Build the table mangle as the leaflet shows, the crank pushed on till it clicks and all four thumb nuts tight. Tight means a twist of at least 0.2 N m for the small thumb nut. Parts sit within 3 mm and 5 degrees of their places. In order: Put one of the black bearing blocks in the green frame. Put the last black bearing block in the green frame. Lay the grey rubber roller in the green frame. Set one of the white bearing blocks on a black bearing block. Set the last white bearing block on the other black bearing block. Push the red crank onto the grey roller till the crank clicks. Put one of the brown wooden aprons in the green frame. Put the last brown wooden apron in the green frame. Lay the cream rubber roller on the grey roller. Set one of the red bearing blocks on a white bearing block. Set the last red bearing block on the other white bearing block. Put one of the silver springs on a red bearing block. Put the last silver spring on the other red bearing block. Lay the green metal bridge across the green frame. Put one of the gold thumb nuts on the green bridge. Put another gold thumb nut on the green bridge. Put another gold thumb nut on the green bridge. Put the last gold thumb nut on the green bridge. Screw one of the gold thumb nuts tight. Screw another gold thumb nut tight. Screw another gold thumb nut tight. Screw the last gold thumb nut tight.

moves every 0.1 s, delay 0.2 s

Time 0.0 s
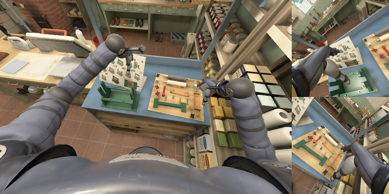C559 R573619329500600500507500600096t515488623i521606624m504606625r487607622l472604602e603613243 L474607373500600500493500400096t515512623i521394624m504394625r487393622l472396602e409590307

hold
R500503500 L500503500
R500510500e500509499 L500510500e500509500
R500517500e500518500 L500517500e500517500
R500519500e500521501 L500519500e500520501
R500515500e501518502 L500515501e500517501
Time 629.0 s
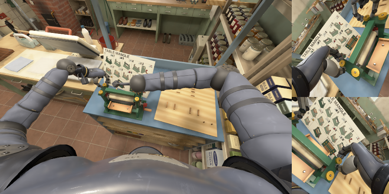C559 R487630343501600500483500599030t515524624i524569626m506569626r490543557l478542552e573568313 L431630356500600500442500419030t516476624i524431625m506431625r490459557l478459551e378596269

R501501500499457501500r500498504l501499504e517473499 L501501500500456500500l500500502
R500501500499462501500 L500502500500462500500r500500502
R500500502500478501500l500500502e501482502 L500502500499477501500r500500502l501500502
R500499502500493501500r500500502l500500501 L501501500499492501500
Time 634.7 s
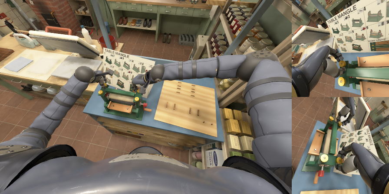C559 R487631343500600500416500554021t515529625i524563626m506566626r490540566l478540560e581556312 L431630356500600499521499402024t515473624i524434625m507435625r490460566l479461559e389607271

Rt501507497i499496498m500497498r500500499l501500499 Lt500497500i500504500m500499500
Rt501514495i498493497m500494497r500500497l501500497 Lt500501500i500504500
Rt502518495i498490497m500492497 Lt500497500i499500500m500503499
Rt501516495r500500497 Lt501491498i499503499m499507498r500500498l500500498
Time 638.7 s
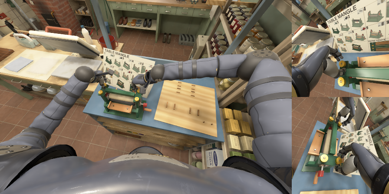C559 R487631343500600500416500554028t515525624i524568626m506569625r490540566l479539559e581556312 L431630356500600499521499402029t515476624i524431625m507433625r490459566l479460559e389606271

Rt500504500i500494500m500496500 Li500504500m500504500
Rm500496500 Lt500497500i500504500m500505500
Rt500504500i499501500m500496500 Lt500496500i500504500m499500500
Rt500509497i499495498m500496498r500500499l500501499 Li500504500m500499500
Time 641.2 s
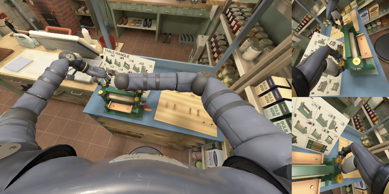C559 R487631343500600500562500579015t515532624i525561625m505563625r490543556l478542551e551577312 L431631356500600499401500487016t517469624i523438625m506438625r490458556l478458551e382591282

Ri496482493
hold
Lt499468485
hold
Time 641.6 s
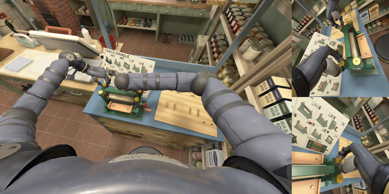C559 R487631343500600500562500579015t515532624i525561625m506563625r490543556l478542551e551577312 L431631356500600499401500487016t516469624i523438625m506437625r490457556l478458551e382591282

Rt503528488i496484494m500486494 Lt499472489i499515495m499514494
R501499500500496500500t501512496i498493498m500494498 L501498500500496500500t500488496i500506498m500506497
R501498500500490500500t500499500i500501500m500501500 L501497501500490500500t501500500i500499500m500500499
R501498500500475500500t500498500i500502500m500502500 L500498500500475500500t501502500i499497500m500499500
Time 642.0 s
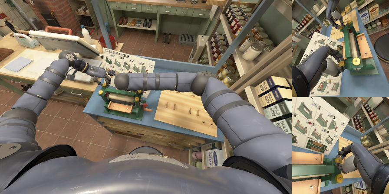C559 R487631343500600500560500580016t515531624i524561625m506563625r490543556l478542551e552577312 L431630356500600499401500485017t515469624i524439625m506437625r490457556l478458551e382591282

R501499499500459500500t500498500i500503500m500503500e536483504 L500498500500459500500t501503500i499496500m500498500
R501499499500451500500t499497500i500504500m500504500 L501499499500452501500t501503500i499496500m500497500e487502472
R501499499500450501500t499492500i500509500m500507500r500499504l500499503 L502499499500451501500t500507500i499492500m500493500r500502503l500502503e498513476
R501500500499450501500t499492500m500505500 L502500499500451500500i500493500r501503504l500501503
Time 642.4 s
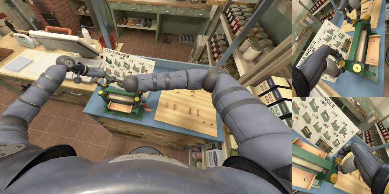C559 R487630343501600500510500599023t516528624i525565626m506566625r490543556l478542551e565571314 L431630356500600499423499436024t516472624i523434625m507434625r490457556l478458551e376591273

R501501500499451500500t499495500i499505500r500498507l501498506 L501501500500451500500i501496500r500502506l501502506e512521491
R501500500500453501500t500499500l500499503 L500501500500454500500i501500500l501501503
R500501499499457501500r500500504l500500503e519477498 L500502500500458500500r500500503
R500501500500462501500r500500502l500500502e507470502 L500502500500462501500r500500502l500500502
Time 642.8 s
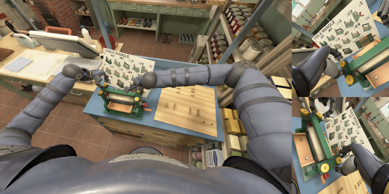C559 R487631343501600500441501580036t515521624i524572626m506571625r490541562l478540556e579564312 L431630356501600500485500401035t515478624i524428625m507428625r490460562l478460556e381600268

R500499502500477502500r500500502 L501502500499477501500r500500502
L501501500499492501500r500500502
Rr500500502l501500501 L500501499r500500502l500500502
R499500499500500500500r500499501 Lt500500501r500500502
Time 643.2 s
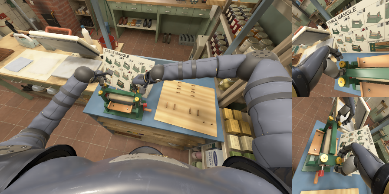C559 R487631343500600499416500554035t515521624i524572626m506571625r490541565l478540558e581556312 L431630356501600500521500402035t515478624i524428625m507428625r490460564l478460558e388606270

hold
Rl500499501 Ll501501501
L500501500
hold
L500501499
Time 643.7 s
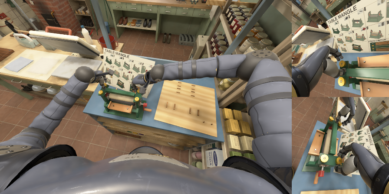C559 R487631343500600499416500554035t515521624i524572626m506571625r490540566l479539559e581556312 L431630356500600500521500402035t515478625i524428625m507428625r490460566l478461560e388606271

hold
Lt500500499
hold
Rt500505500i500494500m500496500 Lt500494500i500504501m500505500
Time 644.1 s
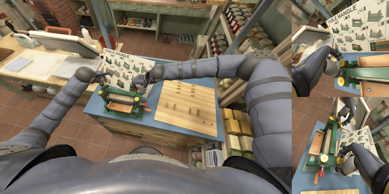C559 R487631343500600499416500554035t515521624i524572626m506571625r490540566l479539560e581556312 L431631356500600500521500402035t515478624i524428625m507428625r490460566l479461560e388606270

Lt500496500i500504500
Ri500494500m500495500 Li500505500m500505500
Rt500504500i500494500m500495500 Lt500496500i500506500m500505500
Ri500494500 Lm500505500
Rt500503500i500494500m501495500 Lt500496500i500505500m500505500
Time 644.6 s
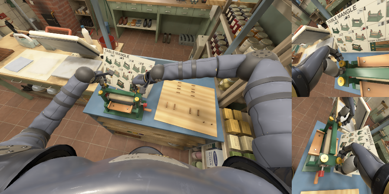C559 R487631343500600499416500554025t515526624i524566626m506567625r490540566l479539560e581556312 L431631356500600500521500402026t515474624i524433625m507433625r490460566l479461560e388606270

Rt500504500i500499499m501500500 Lt500496500i500501500m500501500
Rt500499500i500497499m500499500 Lt501488497i499507498m499506497r500500499l500500499
Rt501513496i499492497m499494497r500501499l500501499 Lt502475490i498513495m499512494r500500497l500500497
Rt502525491i497485495m499486494r500500497l501500497 Lt504465484i497519493m499518491l501500497
Rt504534485i496480493m499482492 Lt503467485r500500497
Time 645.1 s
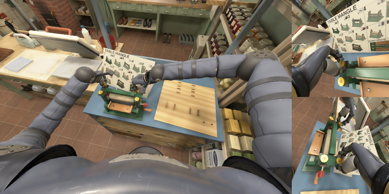C559 R487631343500600499416500554018t516530624i524561625m506564625r490540565l478539559e581556312 L431631355500600500521500402017t516469624i524438625m506437625r490460564l479461558e388606270

Rr500500497l501501497 Lt502474490i497515495m499514494r500500497l501499497
R501500500500510500500i497481492r500500497l501501497 L500499500500510500500t501477492i497513496m499513495
R501500500500527499500r500500497 L500499500500528500500t501477491r500500497
R501500500500539499500t503532486r500500497l500500498 L499499500500540500500t502475490i498514495r500500497l500500498
R500500500501545500500r500500497l500500498 L499500500500545499500t502471488i498516494m500515493l500500498
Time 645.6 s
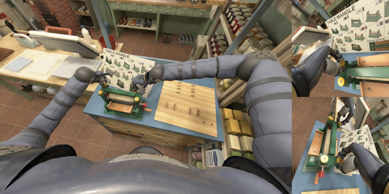C559 R487631343500600499423500564015t516531624i524560626m505563625r490540561l479540555e581559312 L431631356500600499509499400017t516469624i523438625m506437625r490460561l479460555e384603269

R500500500501547500500 L500500500500546499500t503467485i498518493m500517492r500499497l500500498
R501500500500547500500r500501498l500501498 L500500500500547499500i497518493l500499498
R501500500500547499500e461515504 L500499500500547499500t502467485
R501500500500549499500t505530487i496483493m500484493 L500499500500549499500r500499499
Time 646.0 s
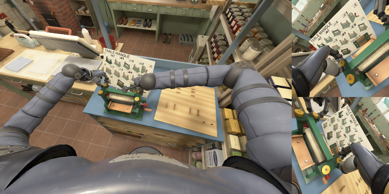C559 R487631343499600500480500598015t514531623i525560625m505563625r490540558l479540553e571570313 L431631356500600499445499417016t516469624i525439625m507437625r490460558l479460552e376593270

R501499500500551499500t504522492i497486495m500488495r499501499l500501499 L500500500500552499500
R501499499500542499500e463513497 L500499500500544499500
R501500499500522499500 L500499500500523499500r499499499l500499499
Rr500501499 L501499500
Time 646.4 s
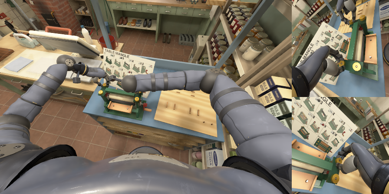C559 R487631343499600500545500589015t514531624i525560625m505563625r490541557l479541552e556576313 L431631356500600499405500468016t516469624i524439625m507437625r490459557l479459551e379591278

hold
Rt504526490i496484494m501487494r500502499 Lt502469486i497516494m498516493r500499499
Rt504529488i495482493m500485493 Lt501477491i498512496m498512495
Rt504525490i496485494m500487494r500501500 Lt500481493i498510497m499510496
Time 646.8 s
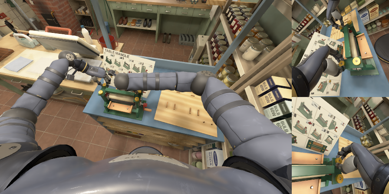C559 R487631343500600500562500579015t515531624i525560626m505563625r490542556l478542551e551577312 L431631356501600499401501487016t516469624i524439625m507437625r490458556l478458551e382591283

Rt501510497i498494498m499495498r500499500 Lt500493498i499504499m501504499
Rt500499500i501500500m500501500 Lt501500500i500499500m501500500r500501500
Rt500498500i500502500m500502500 Lt500501500i500498500m501498500
Rt500497500i500503500m500503500 Lt500502500i500497500m500497500
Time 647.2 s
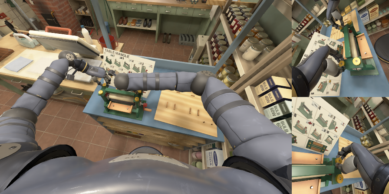C559 R487631343500600500561500579017t515530624i525561626m505563625r490542556l478542551e551577312 L431630356501600499401501487019t516471624i524438626m507437626r490457555l478458550e382591283

Rt500496500i500504500m500504500 Lt500503500i500496500m500496500
Rt500492500i500511499m500509500r500498503l500499501 Lt500508500i500492500m500492500r500501502l500500503
Rt500494500i499511499m501506500r500499506l501498505 Lt499507500m500494500r500501506l500501503
Ri498506500r500499505l500499504 Lt499504500r500501505l501502506
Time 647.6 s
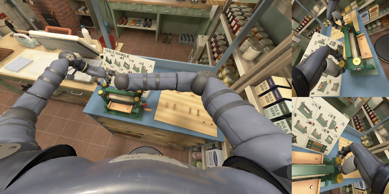C559 R487631343500600500561500579027t515526624i526566626m505569625r490542556l478542551e551577313 L431630356501600499401501487027t516474624i524433626m507432626r490459556l478458551e382591283

Rt500499501l500499503 Ll500501503
R500499500r500500502l501498503 Lm499500500r500500505l501502504
R500498500500496500500r500500502 L500499500500496500500l501501503
R500498500500490500500r500500502l501499503 L500498500500489501500r500500504l501501503
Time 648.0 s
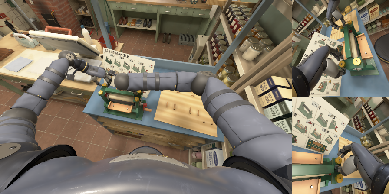C559 R487631343500600500561500579036t515522624i524573626m506572625r490541562l478539556e551577313 L431630356501600499401501487036t515478624i524428626m507428626r490460562l478460556e382591283

R501499500500478500500r500500502 L500499499500473501500
R501499500500466500500r500500502e530487503 L500500499500458500500r500500501l500500501
R501499499500462501500r500500502l500501501 L501499498501452500500e488503471
R501500498500462501500 L502499499501451500500e504522475
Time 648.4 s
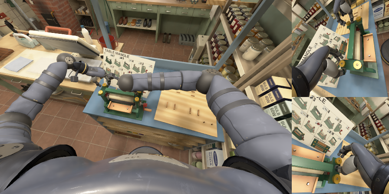C559 R487630343500600500533500595035t515522625i524572626m506572625r490540565l479538559e559573313 L431630356500600499413499450036t515478624i524428626m506428626r490460566l479461559e377590275

R501500499500461500500 L501500500500450500500e516531482
R501500501500461500500 L500500501500449501500
R501501501499461501500 L500501501500449501500
R501501500499461501500e526484496 L501502500500450501500
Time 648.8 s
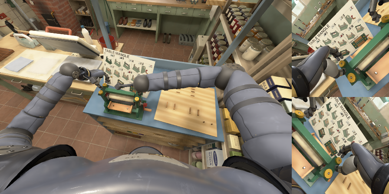C559 R487631343501600500474500597035t515522625i524572626m506572625r490540566l479539559e573568313 L431630356500600499471500404036t515478624i524428626m506428626r490460566l479461559e381601267

R501500500500474501500 L501501500500466501500
R500500501500490501500 L501500500500486501500
hold
hold
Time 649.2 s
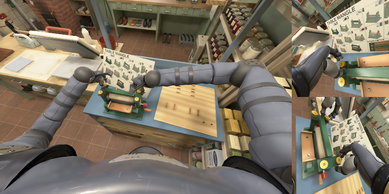C559 R487631343500600500439500580035t515522625i524572626m506572625r490540566l479539559e579563311 L430631356500600500521500402036t515478624i524428626m506428626r490460566l479461559e390608269

hold
hold
hold
R502500500
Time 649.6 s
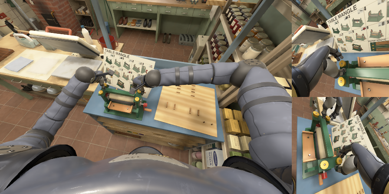C559 R487631343500600500439500580035t515522625i524572626m506572625r490540566l479539559e580563312 L431631356500600500521500402036t515478624i524428626m506428626r490460566l479461559e391609270

hold
hold
Rt500503500i500496500m500498500 Lt501498500i500504500m500503500
Rt500506500i500494500m500495500 Lt500495500i500506500m500506500
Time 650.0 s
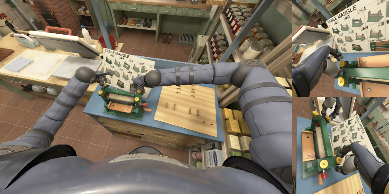C559 R487631343500600500440500580035t515522625i524572626m506572625r490540566l479539559e580563311 L431631356500600500521500402036t515478624i524428626m506428626r490460566l479461559e391609270

Ri500494500 Li500506500
Rt500506500i500493500m500495500 Lt500496500i500506500m500506500
Rt500505500i500494500m500495500 Lt500496500i500506500m500506500
Rt500505500i500498500m500495500 Lt500496500i500506500m500506500
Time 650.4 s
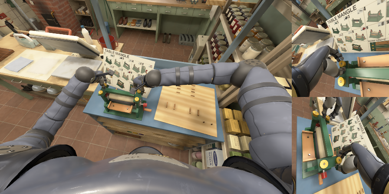C559 R487631343500600500440500580024t515528625i524566626m506567625r490540566l479539559e580563311 L431631356500600500521500402025t515474624i524434626m506434626r490460566l479461559e391609270

Rt500500499m500495500 Lt500496500i500507499m500501499
Rt500500499m500495500 Lt500497499i499504499m500503498
Rt501512497i499491498m500495498 Lt502483495i498509497m500510496r500500498l500500499
Rt503526491i498485495m500490495r500500497l500500498 Lt503474490i497513495m500514494r500500497l501500497
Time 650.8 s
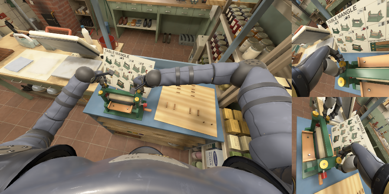C559 R487631343500600500440500580019t515529624i524564626m506562626r490540566l479539559e580563311 L431631356500600500521500402018t515471624i524439626m506437625r490460566l479461559e391609270

R500500499500501500500t504532488i497482494m499487493l501500497 L500499499500501500500
R500499499500515500500t503529489i497484494m499488494r500500497 L500500499500519500500i498514495m499514494r500500497
R499499499500532500500r500500497l501501497 L499500499500541500500t502476491r500500497l501500497
R498499499501540499500t504529488i497483494r500500497e473514505 L499500499500550499500t502474490i497514495e470473493
R499499500501541499500t506533485i497481493m500486493l500500498 L499500499500552499500t502471488i496516494m499517493r500500497
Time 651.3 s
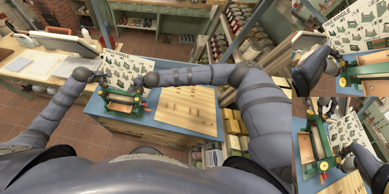C559 R487631343500600499460501592016t514532624i524563626m506562625r490540562l479539556e576567312 L431631356499600499491499400016t516470624i525440626m506437625r490460562l479461556e384604268

R499499500500540500500t507535483i497480492m500484492r500500497l500500498 L499500499500551499500t503467485i496518492m499518491r500500497l500500498
R499499500500539500500l500500498e465512502 L499500500500550499500i497519492m499519491
R499499500500540499500r500501497l500501498 L499500500500550499500t503467485r500499498l500499498
R499499501500541499500l500501498 L499500500500552499500
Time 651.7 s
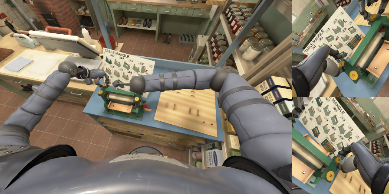C559 R487631343499600500520500598015t513532624i525563626m507562625r490540559l479540553e562573313 L431631356499600499424499436015t516469624i524440625m505438625r491460559l479461553e378594272

R499499501500532500500 L499499500500542499500r499499499l500499499
R499499500500516500500t508535484r499501499l500501499 L500499500500520499500
Re495497501 L500499500500505500500r499499499l500499499
hold
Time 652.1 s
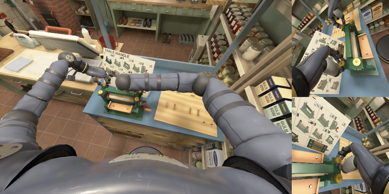C559 R487631342500600500561500579015t512532624i525562625m507562625r490541557l478541552e551578312 L431631356501600500401501487015t516469624i526440625m505439625r490459557l479460552e383592282

Rt509535484r500501499
Lt503467485m501517492r500499499l500499500
hold
hold
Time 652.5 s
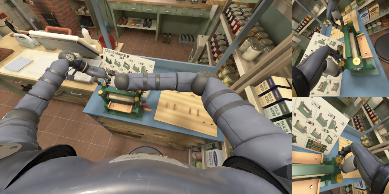C559 R487631343500600500561500579015t513532624i525562626m507562625r490542556l478542551e551577312 L431631356501600500401501487015t515469624i526440625m505439625r490458556l478459551e383592282

L499498500
hold
Lt504470487i495517493m499517492r500499499
Rt509536483 Lt503473489i495515494m499515493
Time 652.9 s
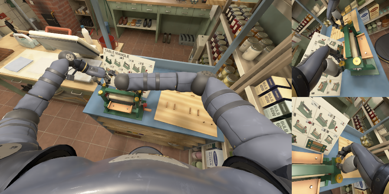C559 R487631342500600500561500579015t514532624i525562626m507562625r490542556l478542551e551577312 L430630356501600500401501487015t515469624i526440625m507438626r490458556l478458551e383592282

Lt503476491i495513495m499513494
Rt507528489i497485495m499488494 Lt502481493i496511496m499511495
Rt502510497i499495498m499496498 Lt501493499i499504499m500504499
Rt500499500i500501500m500501500 L499499500t500501500i501500500m501500500
Rt500498500i500502500m500502500 Lt500502500i501498500m500499500
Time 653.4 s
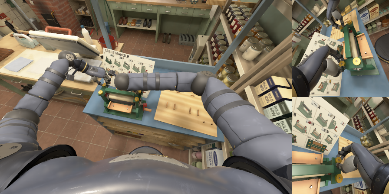C559 R487631343500600500561500579016t514532624i525563626m507562625r490542556l478542551e551577313 L431630356501600500401501487016t514469624i525439626m507437626r490457556l478458551e383592282

Rt500497500i500503500m501503500 Lt500503499i501497499m500498499
Rt500497500i500504500m500504500 Lt500504499i500497499m500497499
R500500500t501491500i499508500m500510500r500500503l500499501 Lt500507500i500490499m500492499r500500503l501502502
Rt501493500i499506500m499508500r500499504l501498505 Li498491500m499492499r500501504l500501503
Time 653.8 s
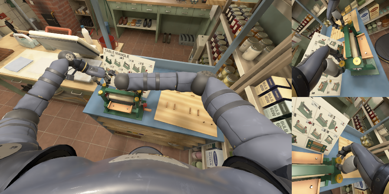C559 R487631343500600500561500579022t513528624i525566626m507565625r490542556l478542551e551577313 L430630356501600500401501487022t514472624i526436625m507434626r490457556l478458551e383592282

Rm500504500r500498507l500499504 Li498494501m499495500r500502507l501502506
Rt501499500r500499504l500499503 Lm499499500r500501504l500501505
R500500500500499500500i499500500m500499500r500500503l500500502 Lm500501500l500501502
R500499500500495500500r500500502 L500499500500495500500r500500502l500500502
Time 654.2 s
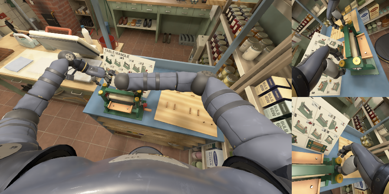C559 R487631343500600500561500579036t514521624i524572626m507573625r490541562l478540555e551577313 L430630356501600500401501487037t514478624i525427626m506427625r490459561l479460556e383592282

R500498500500489500500r500500502l501500502 L500498500500488500500m500501500
R501498500500477500500r500500502 L500499499500472501500r500500502
R501499499500466500500r500500502l500500502 L500500499499457501500r500500502l501500501
R501499498500462500500e534485502 L501499498500451500500e488503472
